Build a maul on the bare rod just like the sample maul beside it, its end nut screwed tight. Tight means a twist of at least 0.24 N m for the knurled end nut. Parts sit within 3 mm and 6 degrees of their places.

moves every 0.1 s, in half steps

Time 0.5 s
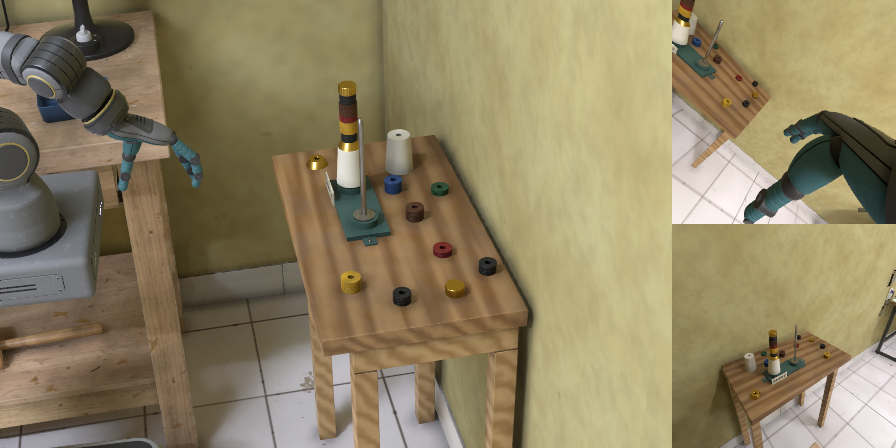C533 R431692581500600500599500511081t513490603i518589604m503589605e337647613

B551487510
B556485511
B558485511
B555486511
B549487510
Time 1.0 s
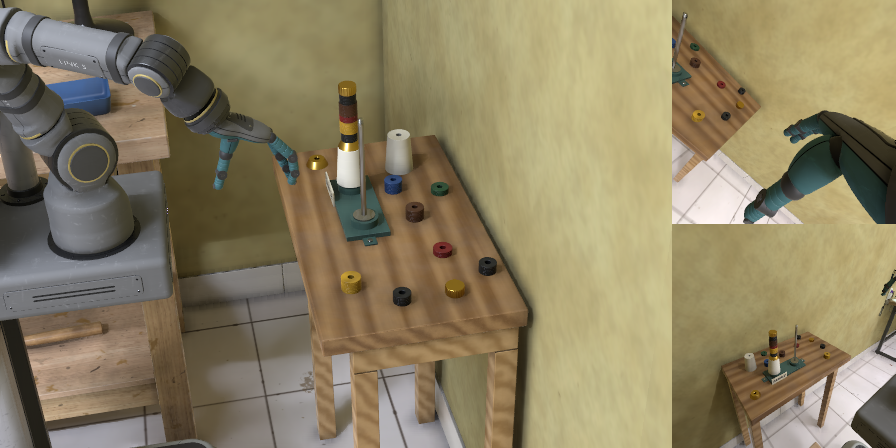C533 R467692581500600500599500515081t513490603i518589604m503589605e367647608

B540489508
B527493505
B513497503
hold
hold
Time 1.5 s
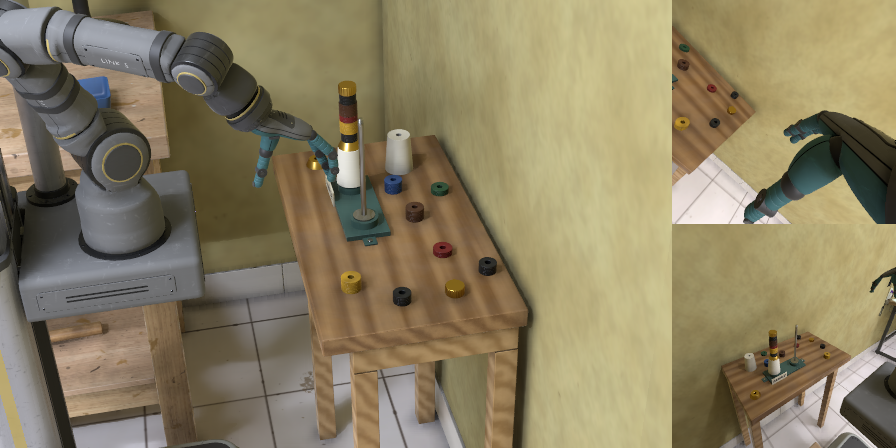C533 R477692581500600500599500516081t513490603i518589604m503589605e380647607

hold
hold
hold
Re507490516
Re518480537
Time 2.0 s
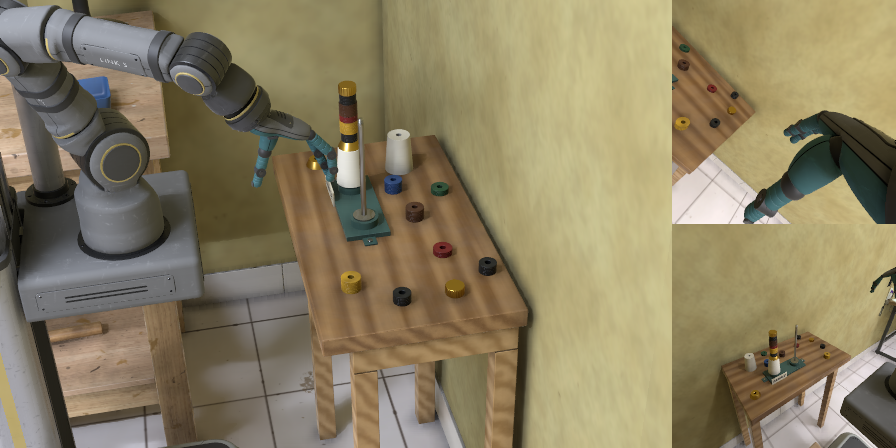C533 R477692581500600500599500516081t513490603i518589604m503589605e381647608

Re527474552
Re531476554
Re533480550
Re531482546
hold
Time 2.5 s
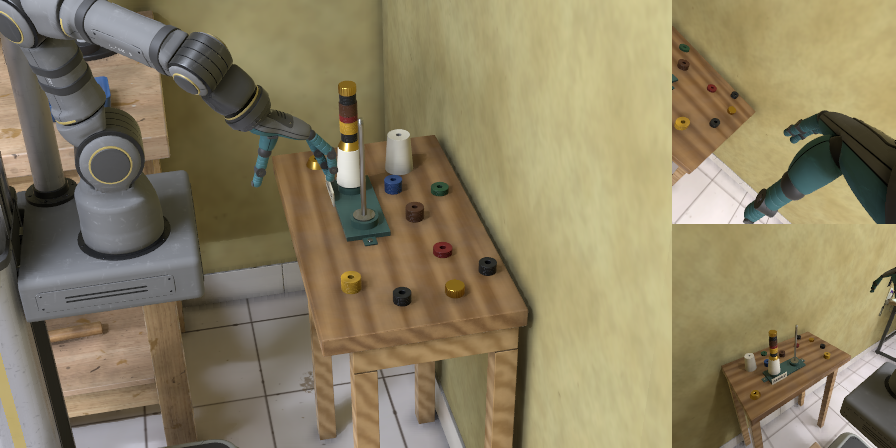C533 R477692581500600500599500516081t513490603i518589604m503589605e387642619

hold
hold
hold
R504484502t500505501i500495501m500494500
R508468506500502500500t500510501i500490501m500489500
R515448517t500511503i500493502m500495500
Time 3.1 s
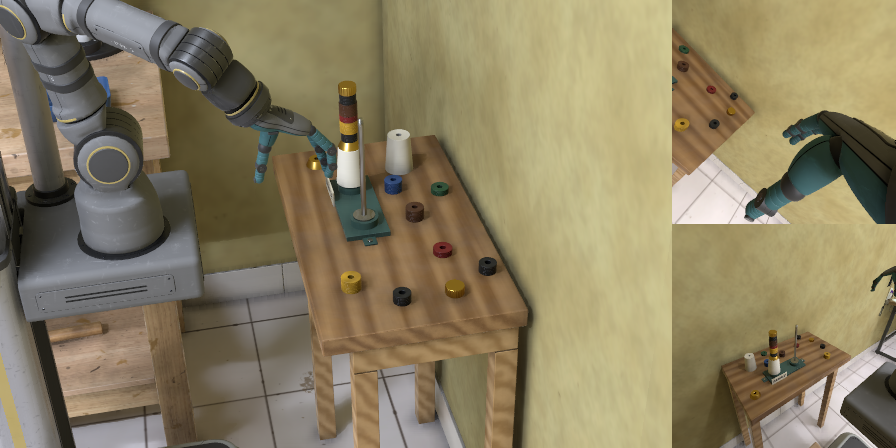C533 R477689581500600500599500516077t513494604i518584605m503584605e388641621

R524438531502504500500t500502500i500499500
R539432556502506500500t500502500i500498500m500497500
R554434579504508500500t500512501i500492501m500494500
R561446594504508500500t501528500i499482501m500489500
R564462604504508500500t500497498i500500499m500499500
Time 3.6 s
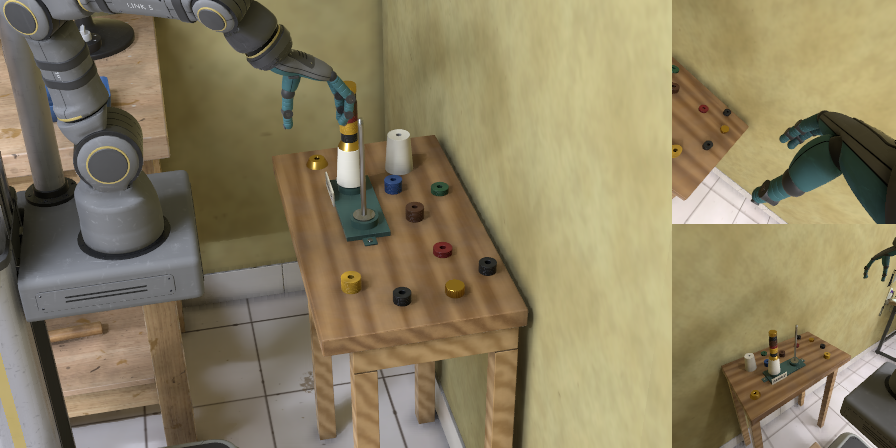C533 R486675595500600502599500511054t513509607i518574607m503577605e391640623

R562476606504510500500t500492499i500505499m500501500
R560488608504512500500t500485498m500504500
R560498610504514500500i500504499
R558508613504514500500
R552518615506514498500
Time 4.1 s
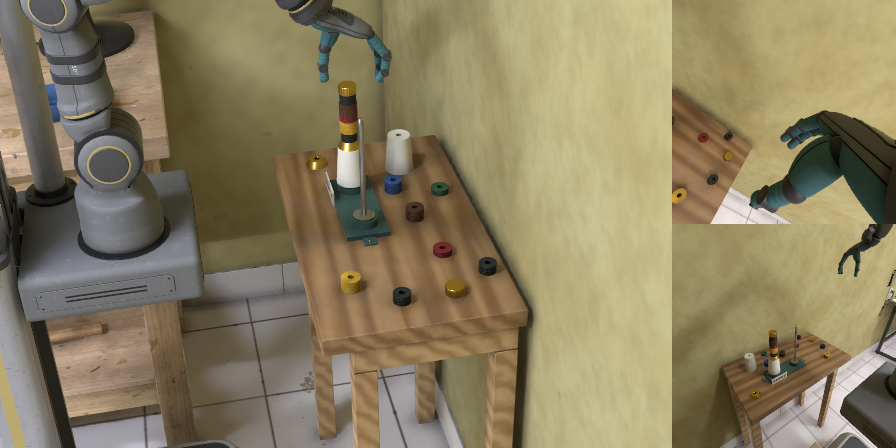C533 R500672620499600504600501502065t513500605i517578605m503578605e397639626

R546524617506516498500
R538530614506516498500
R534534612506518498500
R528542612508520498500
R524548612508520498500
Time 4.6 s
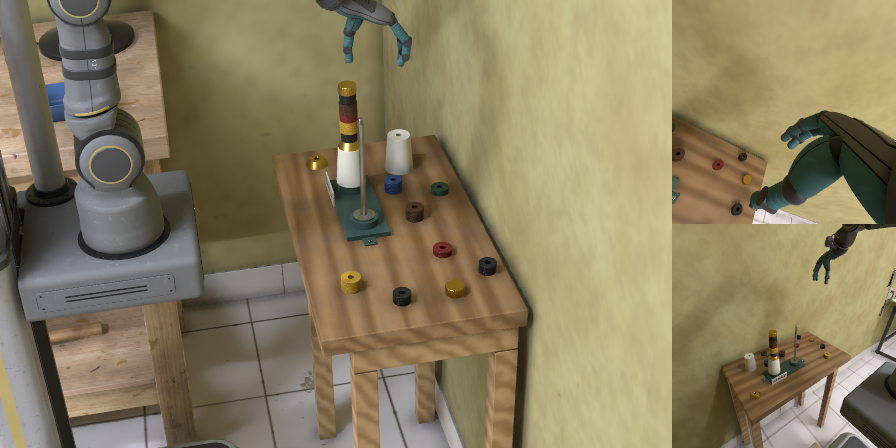C533 R509680647501600509599500488066t513500604i517579605m503578605e404639629

R520556609508522498500
R518560607508522496500
R516564607508524496500
R514568607510526497500
R512572603510526497500
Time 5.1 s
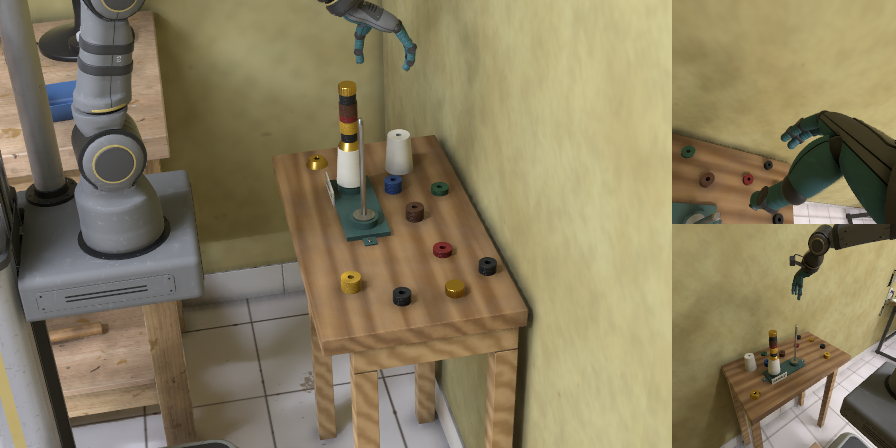C533 R512694672504599514595500470066t513500604i517579605m503578605e415640635

R509576599510528497500
R505580594510528497500
R503584592510530495500
R499588590508530494500
R497588588508532492500
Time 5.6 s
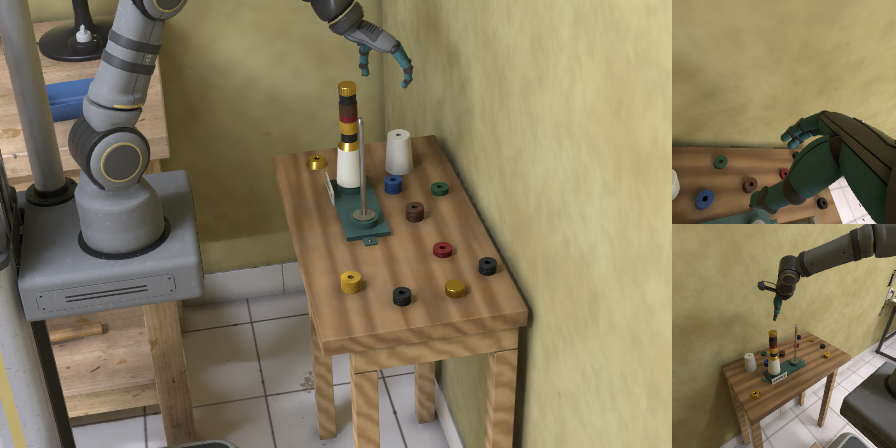C533 R513712694511598519586501449066t513500604i517579605m503578605e428646646

R497590584510534493500
R498594580510534493500
R498598574511534491500
R500602566509536490500
R501598554509534490500
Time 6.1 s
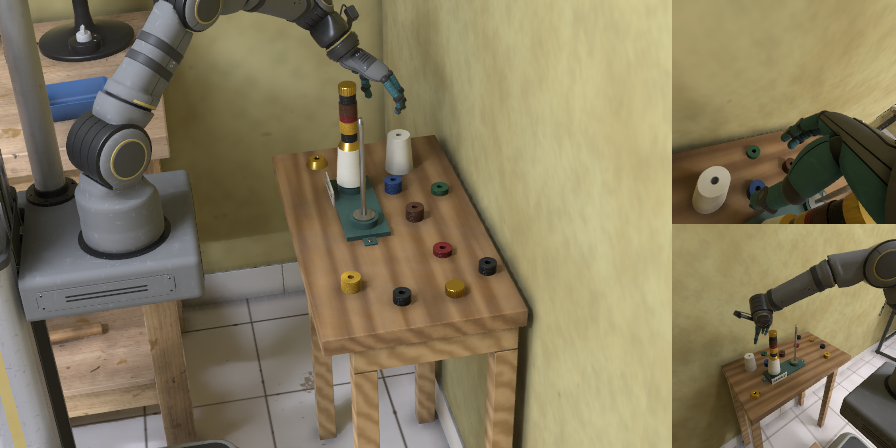C533 R513735713522595521569500428066t513500604i517579605m503578605e437660664

R504590542508530492500
R504574528506524492500
R507556518504518494500
R506532508502510496500
hold
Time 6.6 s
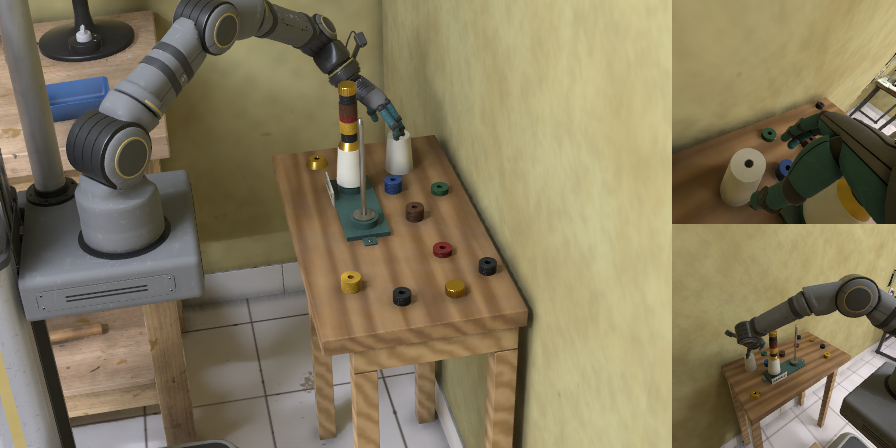C533 R514750720530593520555500417066t513500604i517579605m503578605e441675675

R500502498
hold
hold
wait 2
R502496498
hold
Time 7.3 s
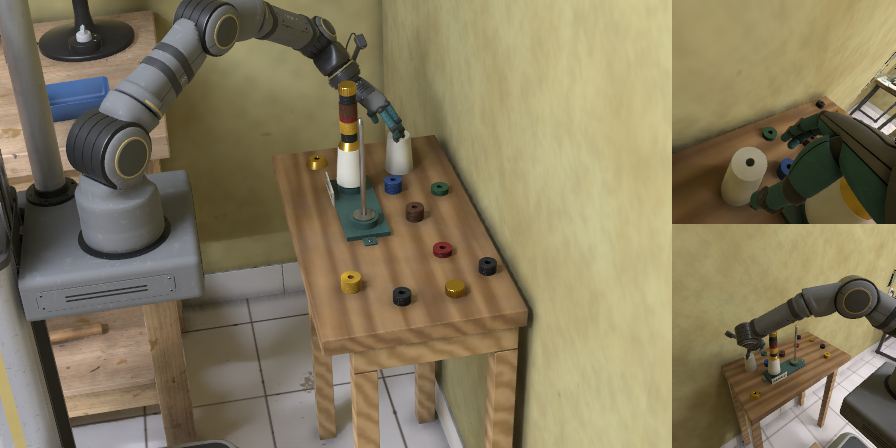C533 R514751720531593520555500416066t513500604i517579605m503578605e441675675

hold
hold
R510516507
R517536515
R523556517
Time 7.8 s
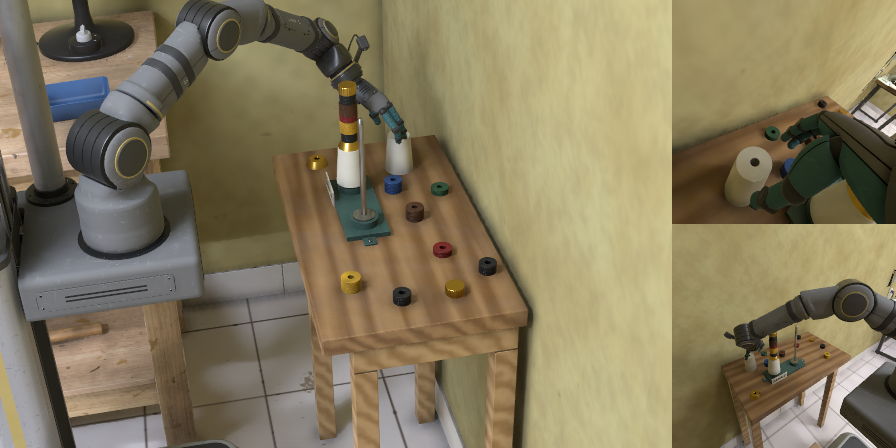C533 R516754721531593520555500416066t513500604i517579605m503578605e442678676

R523560513
R518548509
R512532505
R506516502
hold
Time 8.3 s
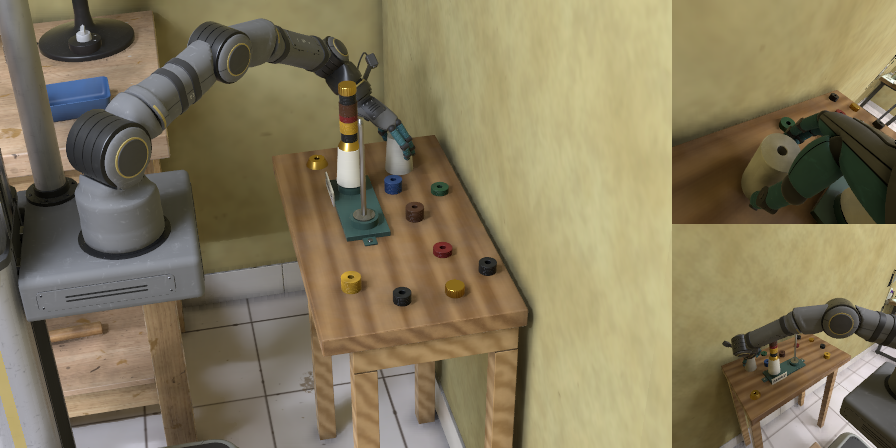C533 R519763724531593520555500416066t513500604i517579605m503578605e444689679

hold
hold
Rt500503500i500496500m500497500
Rt500506500i500494500m500495500
hold
Rt500506500i500494500m500495500
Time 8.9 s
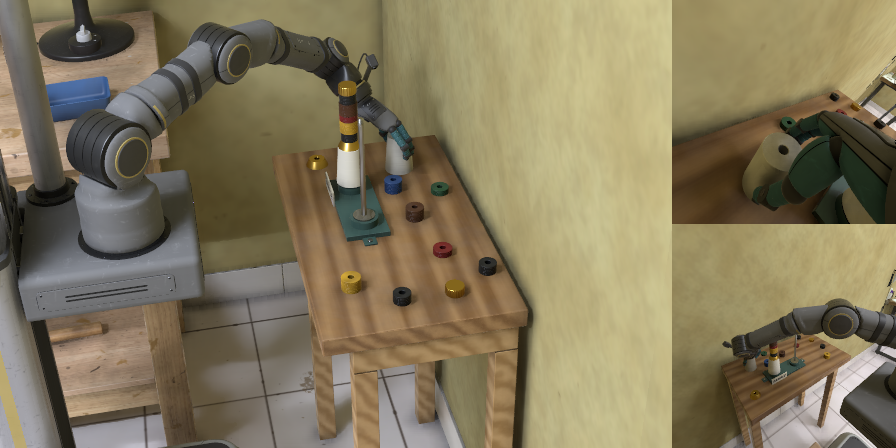C533 R519764724531593520555500416056t513505604i517573605m503574605e444690679

Rt500505500i500494500m500495500
Rt500505500i500494500m500495500
Rt499505500i500495500m500495500
Rt499505500i500495500m500495500
Rt500504500i501500500m500495500
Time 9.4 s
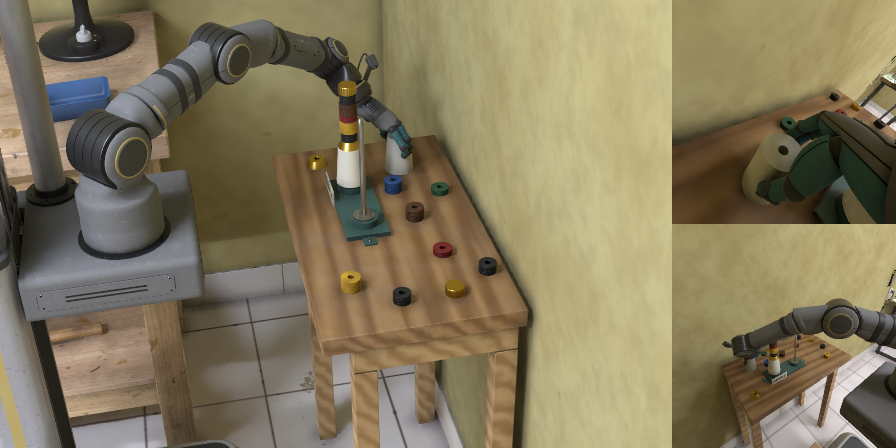C533 R519764724531593520555500416044t513511604i517566605m504567605e444690679

Rt500499500i500501500m500495500
Rt500504500i500497500m500499500
Rt501514498i500490499m500496499
Rt502524496i500485498m500494498
Rt502526494i500485497m500492497
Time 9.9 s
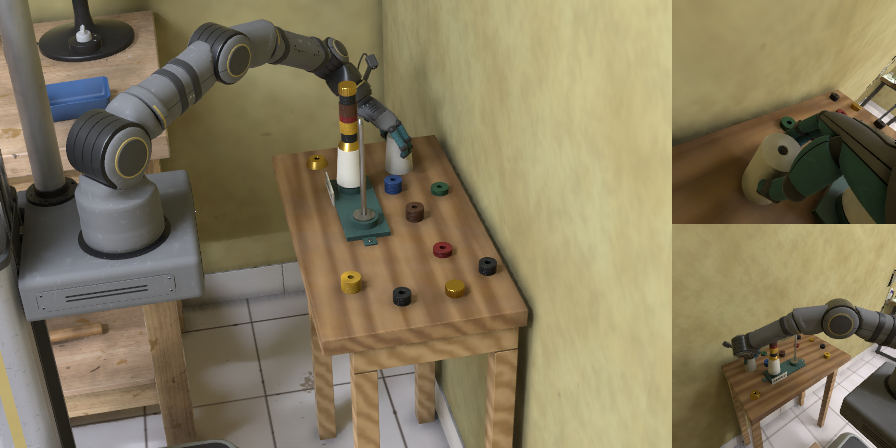C533 R519764724531593520555500416041t513512604i518565605m503566605e444690679

Rt502526494i499483497m500490498
Ri499483496
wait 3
R502486498500496500500
R502470498500490500500
R502446496502482500500
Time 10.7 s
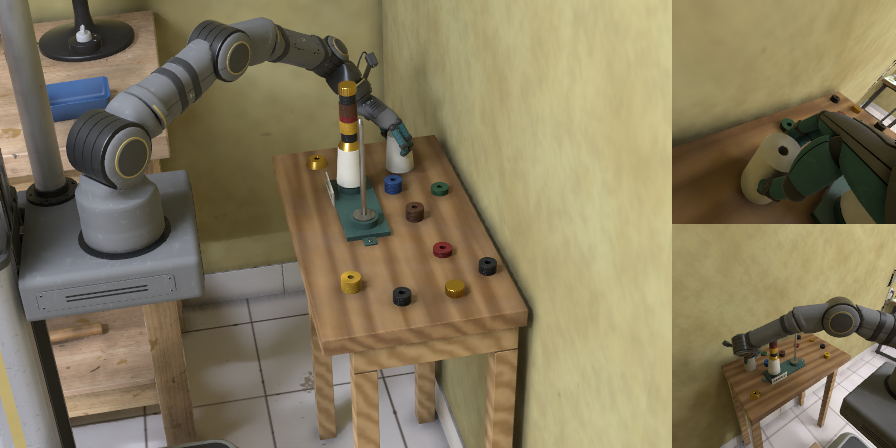C533 R519762724530593521557500418039t513513605i518565605m503564605e444687678

R500426494502476500500
R500406492500468500500
R502394492500462500500e489410449
R507388488500458500500
R511386483500456500500
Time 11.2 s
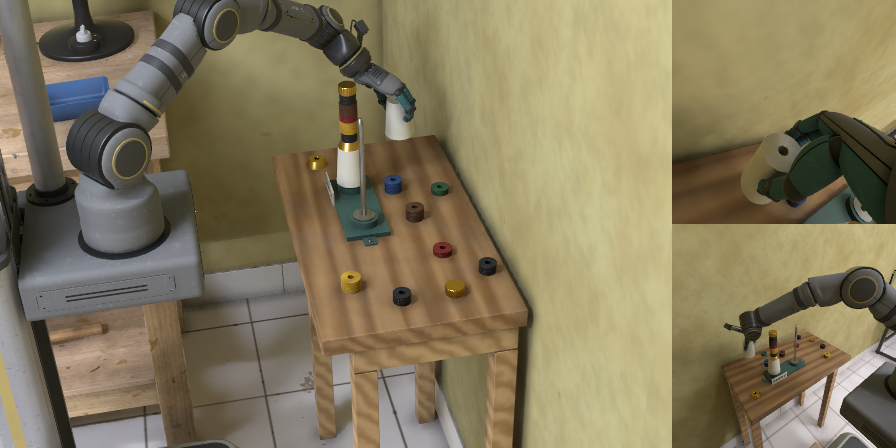C533 R520741723524593529576500435039t513513605i518565605m503564605e441668669

R513384479500456500500
R515384477500456500500
R518386473500458500500
R520390469500458502500
R524394463500456502500
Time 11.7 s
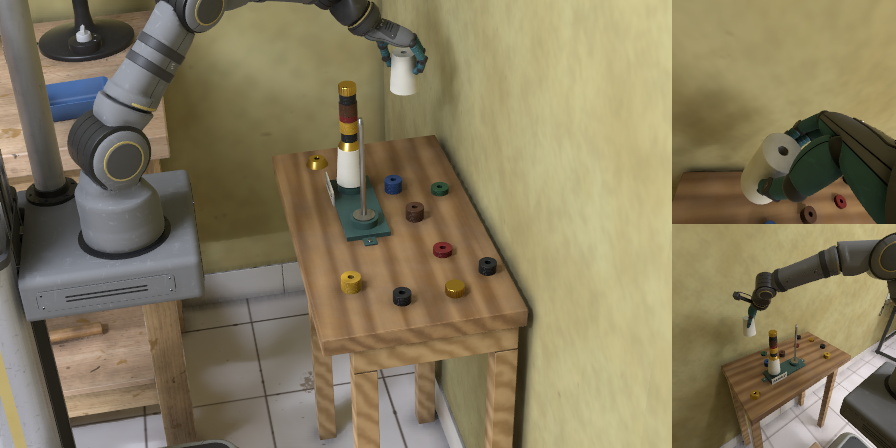C533 R523716718513593535593500464039t513513605i518565605m503564605e438654654

R526396457500456500500
R525400447500456500500
R520406437500456500500
R508420422500456500500
R493436411502456500500
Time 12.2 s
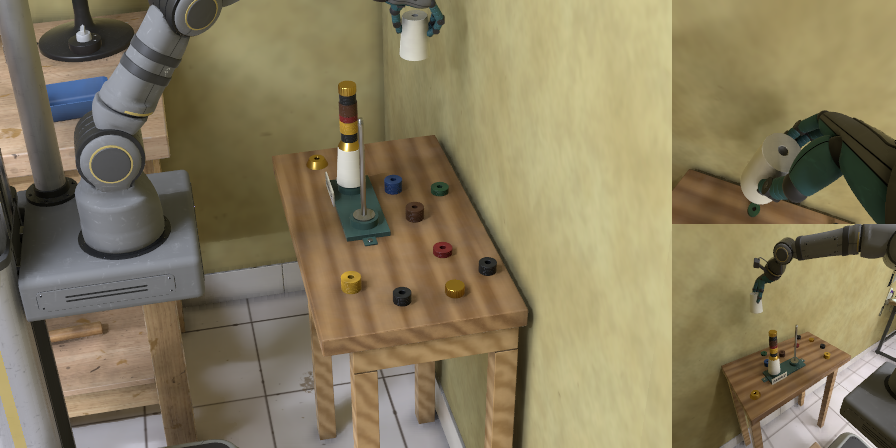C533 R528694706500593537600500499039t513513605i518565605m503564605e438649639

R467460408502456500500
R445484411500456500500e448472429
R426510420500456502500
R420530425500456502500
R420544431500456502500
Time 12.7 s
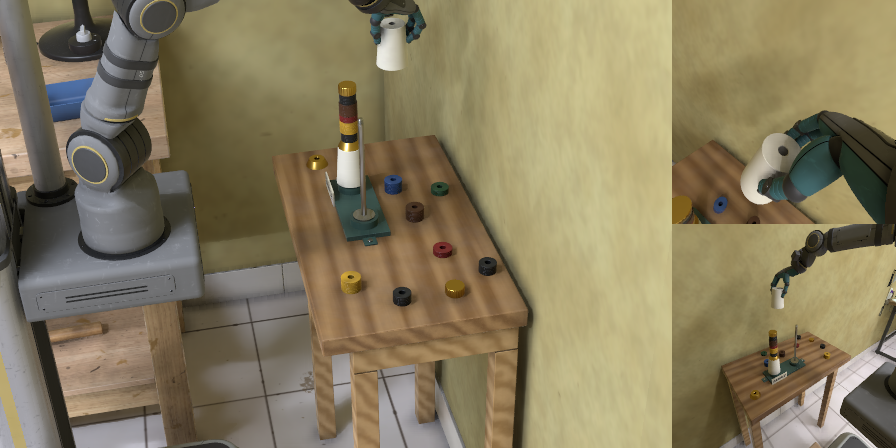C533 R515691687488593535595500533039t513513605i518565605m503564605e426643625

R425552436500456502500
R441554441500460502500
R459550448500466504500
R476544465500478504500
R489536483
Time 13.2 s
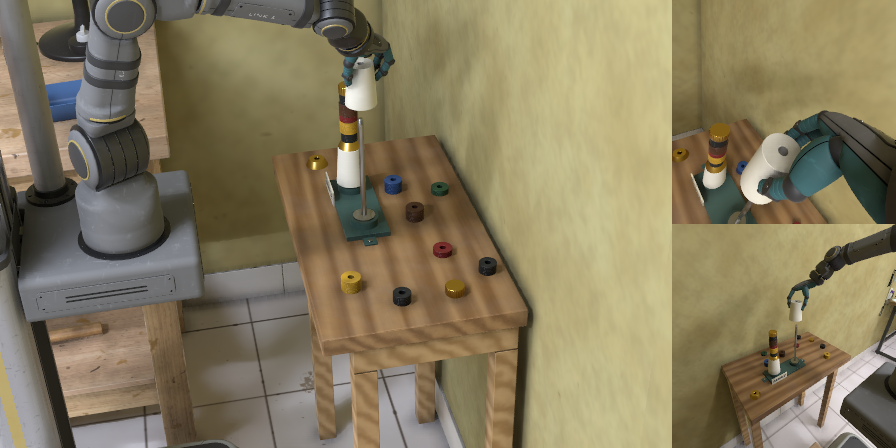C533 R504701675479593531583500556039t513513605i518565605m503564605e419641621

R496522496
hold
R500502498
hold
hold
hold
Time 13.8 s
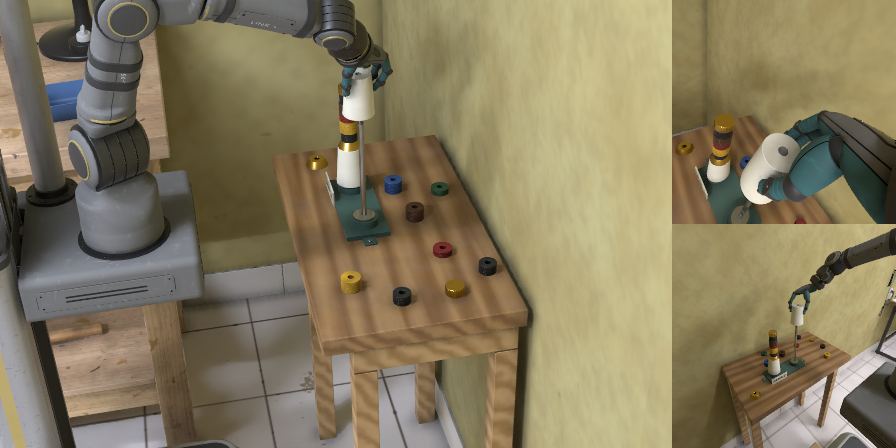C533 R502705674477593530581501559039t513513605i518565605m503564605e420642620

R504504500496500496500
R504508500492500494500
R504512500
R502514500
R502516498
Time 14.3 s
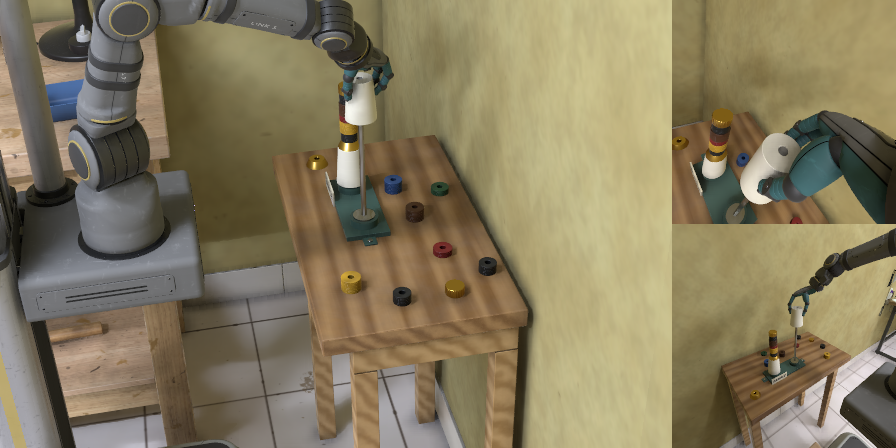C533 R503708674480594527581500559039t513513605i518565605m503564605e421642620

R500514498
R500510498
hold
hold
hold
R502480498
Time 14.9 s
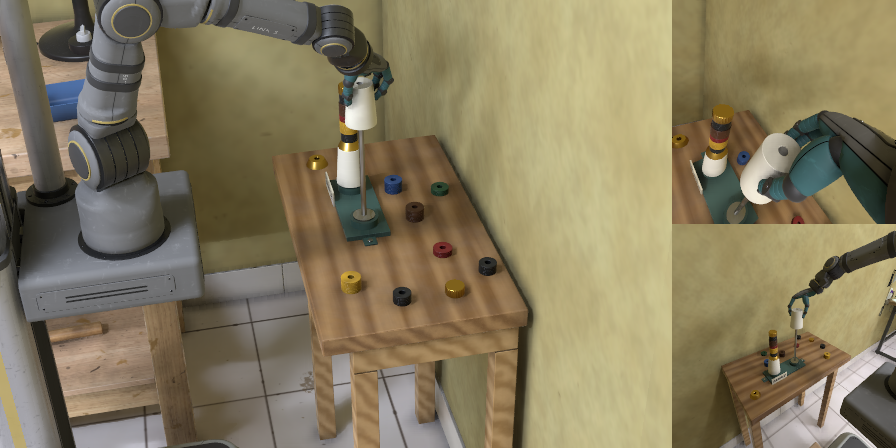C533 R503710674480594527581501559039t513513605i518565605m503564605e421642620

R502466498
R500470500
hold
R500496500
hold
hold
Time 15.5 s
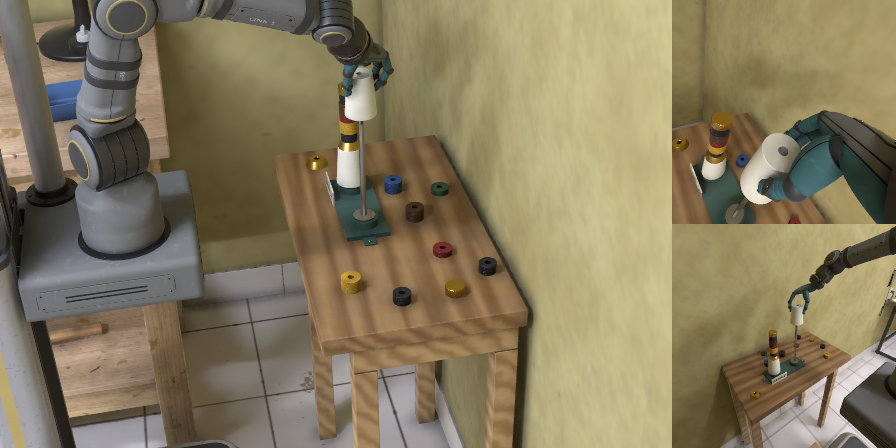C533 R503705674480594527581500559039t513513605i518565605m503564605e420641621

R494504492
R489508487
R489510487
R494508494
R500508496
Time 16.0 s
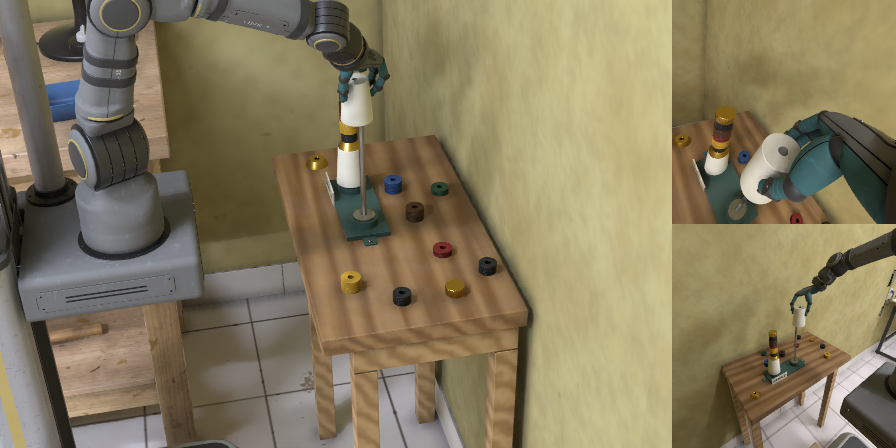C533 R501707672480594527581500558039t513513605i518565605m503564605e418641622

R502508498
R500510500
R500510500
hold
Rt501526494i498483497m502492498
hold
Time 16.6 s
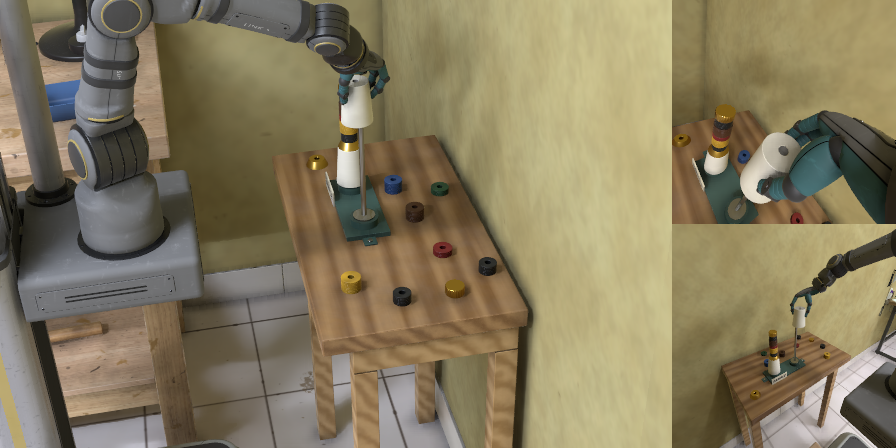C533 R501708672480594527581500558039t513512605i518565605m504564605e418641622

hold
R500496500
R500484498
R500484498
R500488498
